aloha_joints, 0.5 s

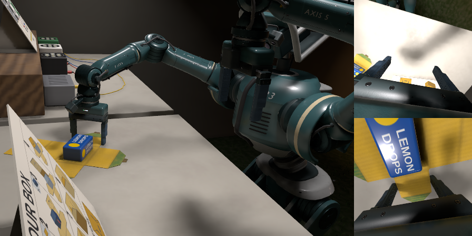R joints 113 28 -125 70 -63 77 -26, 572 -214 12, 0 0 -100, 86 -51 0, 86. L joints -14 138 48 101 142 -100 43, 343 237 273, 0 0 -100, 0 100 0, 110. Torso joints 256. Base. Camera 724 758 474, -40 -84 -36, -91 40 9
[-0.237, 2.407, 0.832, 1.762, 2.470, -1.752, 0.746, 1.00, 1.972, 0.481, -2.174, 1.221, -1.091, 1.337, -0.460, 0.78, 0.256, 0.000, 0.000, 0.000]

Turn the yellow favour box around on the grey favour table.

[-0.235, 2.409, 0.833, 1.755, 2.472, -1.758, 0.744, 1.00, 2.027, 0.507, -2.177, 1.409, -1.105, 1.297, -0.017, 0.76, 0.254, 0.000, 0.000, 0.000]
